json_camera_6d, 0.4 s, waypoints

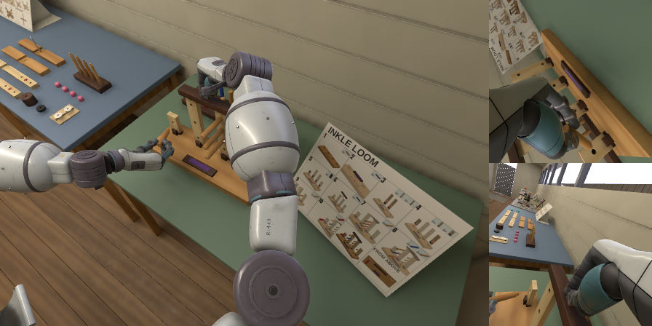R -117 -207 838, -27 40 87, -42 -87 27, 0, tips 17 58 150, 26 67 156, 9 56 79. L -295 -65 954, 11 -59 80, -95 -29 -9, 6, tips 22 -46 153, 34 -71 154, 9 -74 154. Base. Camera 1637, -3 -59 -81
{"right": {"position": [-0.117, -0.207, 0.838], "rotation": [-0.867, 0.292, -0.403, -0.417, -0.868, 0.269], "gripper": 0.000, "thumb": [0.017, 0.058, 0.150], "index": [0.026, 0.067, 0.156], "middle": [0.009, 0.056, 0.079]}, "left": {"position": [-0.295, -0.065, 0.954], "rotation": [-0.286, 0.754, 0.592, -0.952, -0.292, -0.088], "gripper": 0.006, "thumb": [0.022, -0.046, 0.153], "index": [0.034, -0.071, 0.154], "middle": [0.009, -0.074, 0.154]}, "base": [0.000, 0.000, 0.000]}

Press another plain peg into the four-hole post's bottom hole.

{"right": {"position": [-0.117, -0.200, 0.859], "rotation": [-0.868, 0.292, -0.402, -0.419, -0.864, 0.278], "gripper": 0.000, "thumb": [0.024, 0.078, 0.141], "index": [0.030, 0.036, 0.142], "middle": [0.009, 0.056, 0.079]}, "left": {"position": [-0.227, -0.014, 0.946], "rotation": [-0.378, 0.553, 0.743, -0.865, -0.496, -0.070], "gripper": 0.000, "thumb": [0.023, -0.060, 0.148], "index": [0.032, -0.063, 0.152], "middle": [0.008, -0.066, 0.150]}, "base": [0.000, 0.000, 0.000]}
